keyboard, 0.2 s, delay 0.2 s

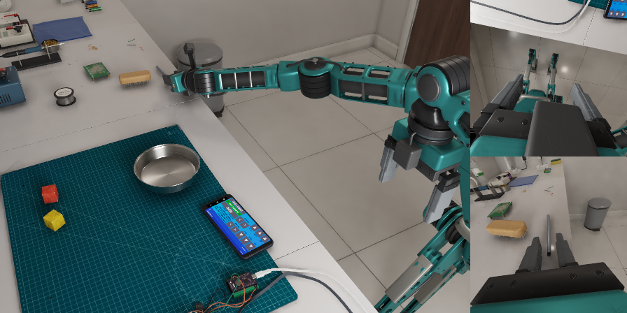R -196 713 1229, -55 37 75, 81 -1 59, 30. L 281 529 536, 0 100 0, -45 0 89, 94. Camera 726, 0 64 77, 100 1 0

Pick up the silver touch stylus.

R> f2
